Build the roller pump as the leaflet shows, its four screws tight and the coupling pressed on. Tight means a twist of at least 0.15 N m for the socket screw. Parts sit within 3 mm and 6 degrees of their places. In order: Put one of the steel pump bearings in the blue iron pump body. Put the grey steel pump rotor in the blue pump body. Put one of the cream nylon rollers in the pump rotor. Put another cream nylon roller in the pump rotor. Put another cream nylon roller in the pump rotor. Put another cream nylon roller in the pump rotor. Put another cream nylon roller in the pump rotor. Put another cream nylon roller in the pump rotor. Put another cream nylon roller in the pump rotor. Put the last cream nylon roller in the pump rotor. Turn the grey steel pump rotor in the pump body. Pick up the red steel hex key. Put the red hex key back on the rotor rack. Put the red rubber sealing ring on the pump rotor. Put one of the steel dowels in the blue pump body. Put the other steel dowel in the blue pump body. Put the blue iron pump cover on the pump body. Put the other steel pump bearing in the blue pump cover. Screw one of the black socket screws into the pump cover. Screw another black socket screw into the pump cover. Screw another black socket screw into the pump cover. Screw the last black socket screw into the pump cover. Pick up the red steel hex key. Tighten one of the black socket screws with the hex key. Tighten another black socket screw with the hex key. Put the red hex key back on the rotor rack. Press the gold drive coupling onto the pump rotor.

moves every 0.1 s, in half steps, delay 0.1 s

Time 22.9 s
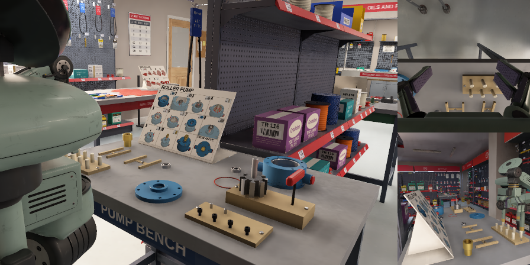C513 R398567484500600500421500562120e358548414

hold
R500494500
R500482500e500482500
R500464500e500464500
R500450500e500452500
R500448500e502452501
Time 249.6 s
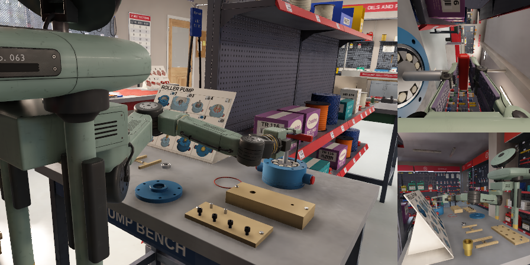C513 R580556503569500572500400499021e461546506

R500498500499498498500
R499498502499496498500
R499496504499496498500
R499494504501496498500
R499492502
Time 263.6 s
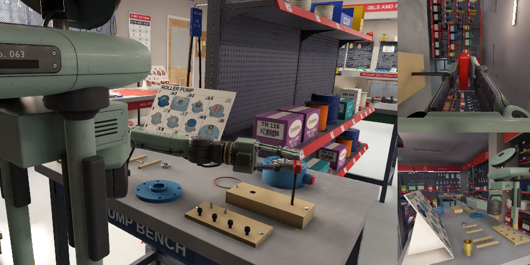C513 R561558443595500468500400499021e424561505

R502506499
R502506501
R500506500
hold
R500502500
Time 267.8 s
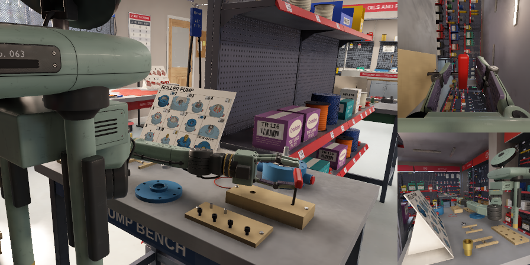C513 R562567444595500469500400499050e423570505

R498500520500496500500
R499500531500494500505
R500498544500490500500
R497496553499488502500
R496494557500484508500
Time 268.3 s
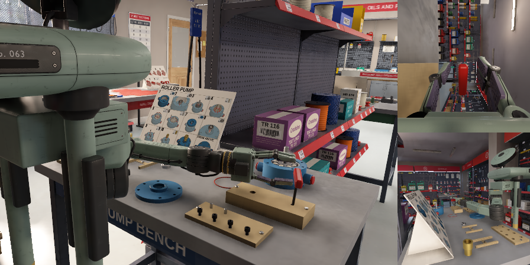C513 R561566453597500475500400500055e419569503

R495494559502480515504
R494496550502480521500
R493496546502480523504
R494496542501480525500
R494496542501480525504
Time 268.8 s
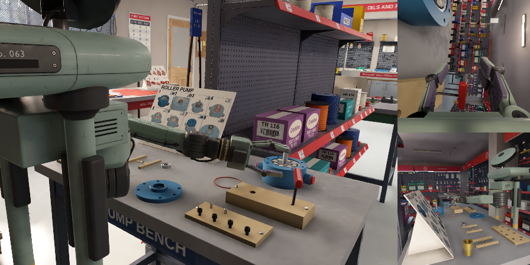C513 R560565467598519493519402500064e415541500

R493496540503482526500
R493496538503484526500
R495498524501488517500e505436468
Re498510501
Re494544521
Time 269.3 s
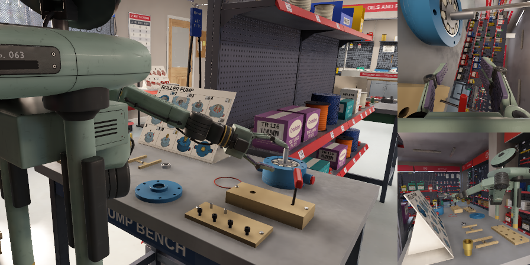C513 R558564474594535505535406502068e416521492

Re495548524
Re495554524
Re495560524
Re497564524
Re502570523
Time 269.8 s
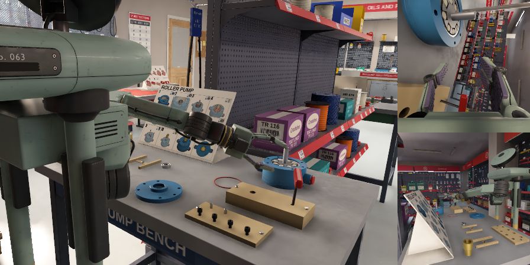C513 R558564474594535505535406502068e415535498

Re504576522
R496502505499500504504e504548514
R489504516500496515500
R483506522501494525507e496424478
R477510521499496531500e497430476
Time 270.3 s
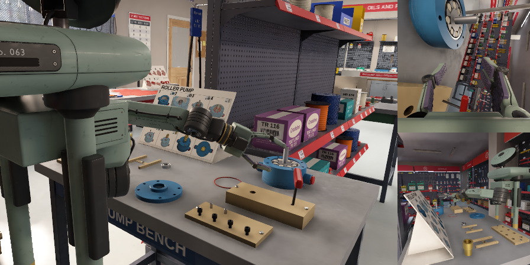C513 R556565476589544507544410503077e415537499

R476510518497498532503e500458485
R474512517497500532500e507484498
R473514515497500530504e510496503
R473516515497500530500e512494501
R471516514497500532503e518494503
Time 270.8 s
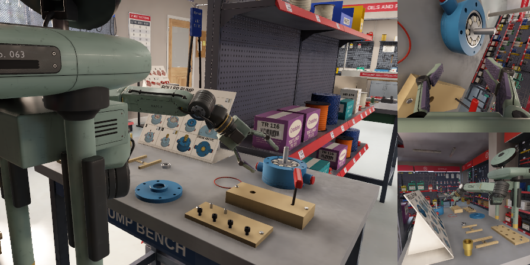C513 R549569481573568506568427505084e416532497

R473514515497500532500e521494506
R473514515497500530503e525494507
R473514515499500533500e527494506
R471512514499500533503e529494506
R473512515497500532500
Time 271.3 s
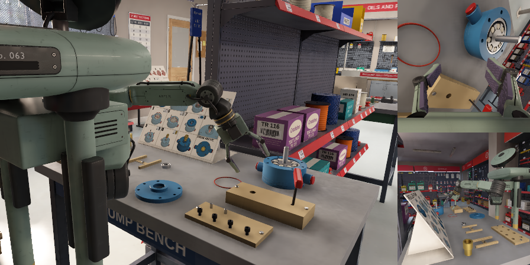C513 R542572485550586504586450506095e422531499

R473512515497500530504e535500510
R473514515499500533500e539514516
R473514515499500533503e540512514
R473514515499498533500
R473512515497498530503
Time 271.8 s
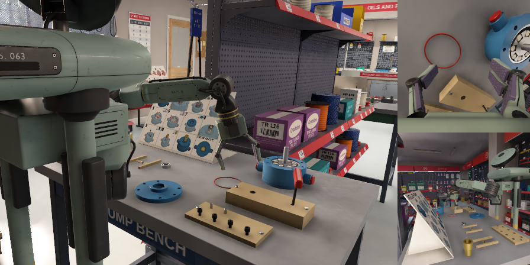C513 R534576489523597502597477507102e432531501

R475510514498500529500
R476510512499500525500
R483508510498500520500
R487506509499500516500
R492504506501500511500
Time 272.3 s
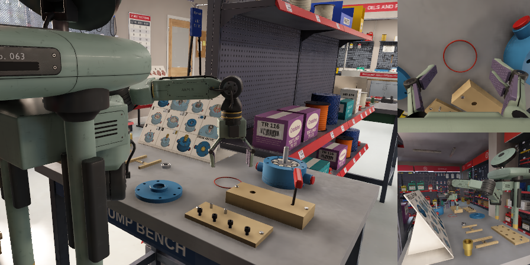C513 R529578492503600500600497507106e438528501

R494502505500500506505
R498500501
hold
R500500500500500500497
hold
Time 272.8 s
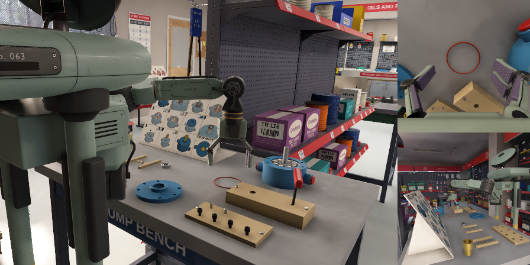C513 R528578492500600500600500507110e439528501

hold
hold
R500502500
R500506500
R500510500
R500514500500500500503e496500499
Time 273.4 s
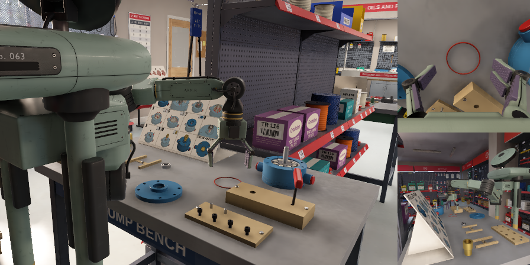C513 R528580492500600500600500507108e439529501

R500520500
R499526498500500500495
R499530498
R501532498501500498492
R500530500
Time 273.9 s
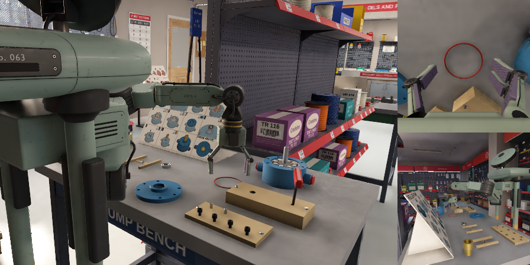C513 R528587492500600500600500507103e438532502

R498528499500500500500e499506504
R498522499
R500516500
R500512500
R500506500
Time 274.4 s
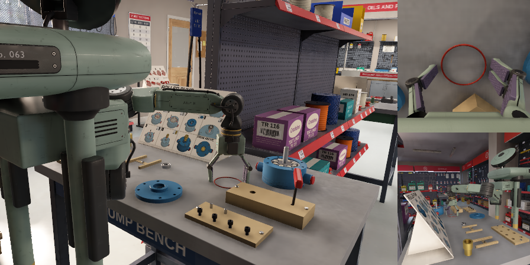C513 R528592492500600500600500507103e438533503

hold
R500500500
hold
hold
R500502500500500500493
R500502500500500500489
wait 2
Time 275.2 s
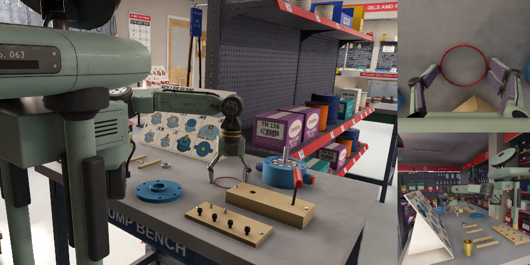C513 R528592492500600500600500507094e438533503

hold
R502504501500500500496
hold
hold
hold
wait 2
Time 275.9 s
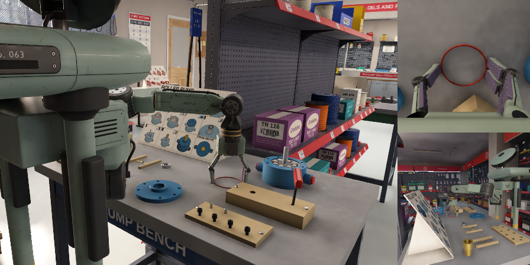C513 R528592492500600500600500507092e438533503

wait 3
R502502499
R502498499
R502494501
R499490502
R500488500
R500488500
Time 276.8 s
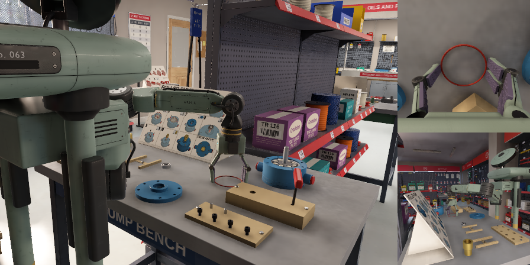C513 R528590492500600500600500507092e438533503

R500490500
R498492501
hold
R500498500
hold
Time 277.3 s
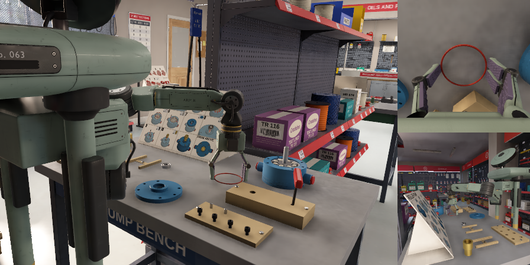C513 R528589492500600500600500507092e438532503

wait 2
R500498500
R500494500
R502486501
R502480501
R502474499e500482492
R502466499
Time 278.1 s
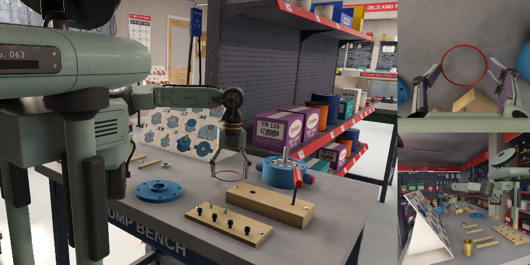C513 R528585492500600500600500507092e438530502

R502456501
R504448501
R504442501e507474490
R506438502
R512436503
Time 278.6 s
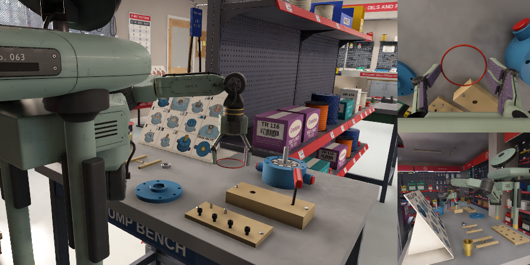C513 R529572492500600500600500507092e440524499

R522438504e526470489
R540448507e545482494
R557462510e567508505
R568482511
R569494512
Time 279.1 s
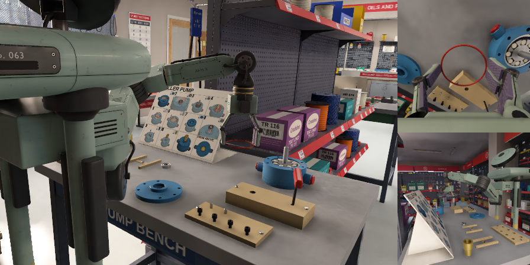C513 R539558494500600499600500507092e454522499

R572498510
R573500513
R575498514
R574498511
R572498510e570500474
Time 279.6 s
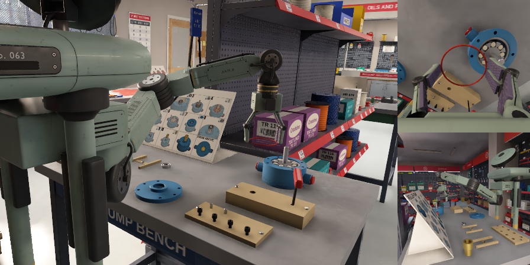C513 R558557497499600499600501507092e474524495

R571502512
R562520510
R548538506
R530548505
R515550504e502518507
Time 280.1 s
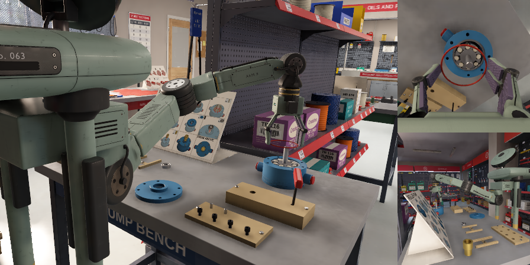C513 R574562499500600499600501507092e488528491

R506544502
R502536499
R501530498
R500526500
R499516502
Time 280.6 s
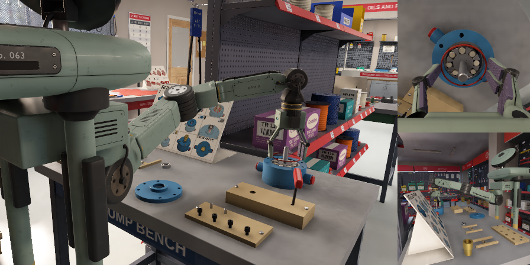C513 R576573499500600500600500507092e487532493

R501510502
R502504501
hold
hold
hold
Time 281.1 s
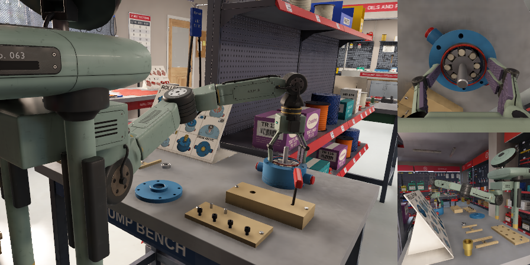C513 R576575500500600500600500507092e487533493

R499500502
R499500504
R499502504
hold
R500504500
R500504500
hold
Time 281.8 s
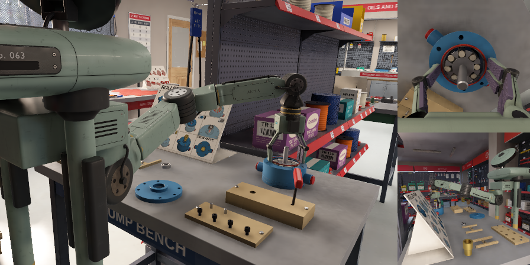C513 R576575500500600500600500507092e487533494

hold
hold
R501502498
hold
R500502500
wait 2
R500502500500500500514
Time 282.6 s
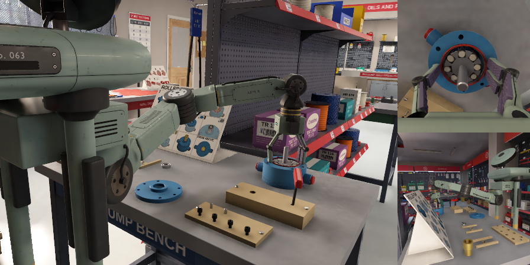C513 R576576500500600500600500507092e487533494

hold
R500502500500500500504
hold
hold
hold
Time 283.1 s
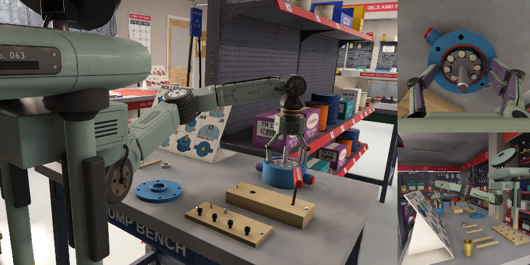C513 R576576500500600500600500507096e487533494

R500500500500500500503
hold
hold
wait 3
R500496500
R500490500
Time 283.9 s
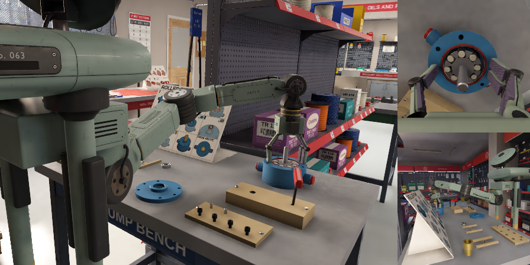C513 R576576500500600500600500507099e487533494

R499482498
R494476492
R485478479e483482501
R473486465
R463490454
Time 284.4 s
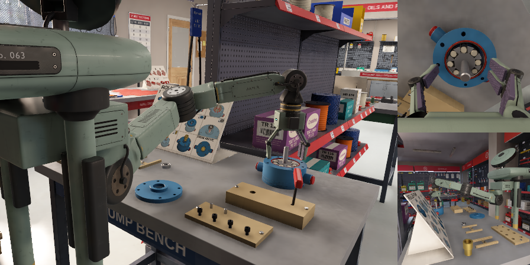C513 R573571497500600500600500508099e484530494

R455490445500500500497e457484511
R447492439
R438494434498500499486e444484513
R431498436498500501500
R429500438499500502483e443488510
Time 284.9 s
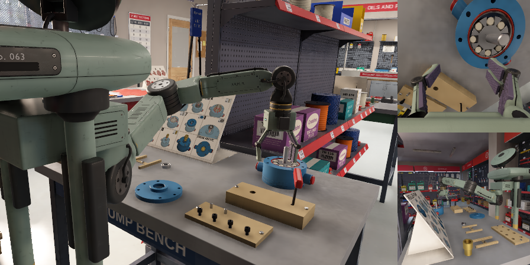C513 R560569482501600501600499507087e470526498

R427502437
R428504440498500501483e448492506
R429508444
R430508448498500501483e451494504
R428506448
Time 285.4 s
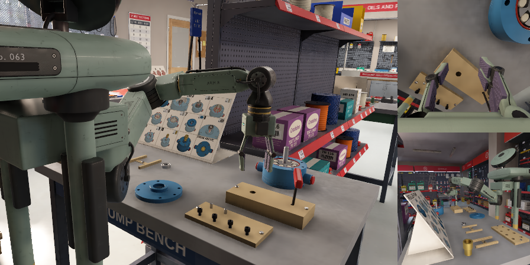C513 R540570466501600501600499507061e456524499

R429504444498500501483e469524514
R429506444
R429508444499500502487
R435510446
R446516451499500502495
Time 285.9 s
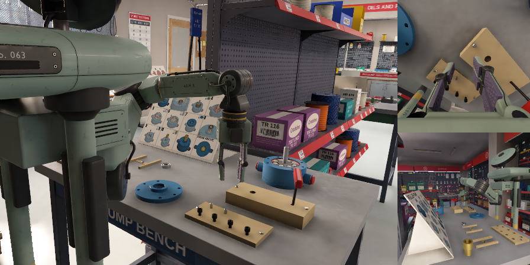C513 R522572451501600501600499507032e447527501

R461526462
R473530469e494506500
R480530475498500501500
R486524483
R491516487
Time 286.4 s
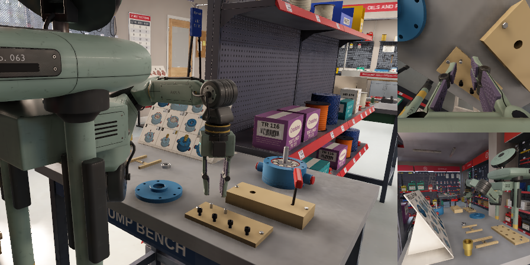C513 R513579442500600501600500508030e445529502

R495510490498500499503
R497504495500500500503
R500502500500500500497
hold
hold
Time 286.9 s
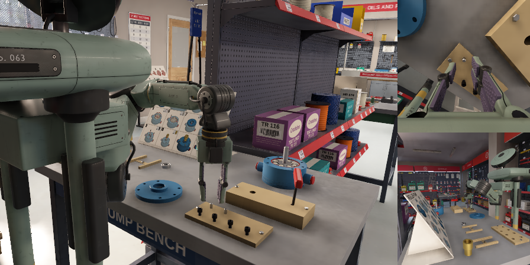C513 R512581441501600500600499508028e445529502

hold
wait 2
R500504500500500500496
R500508500
R500512500500500500493
R500516500e499500502
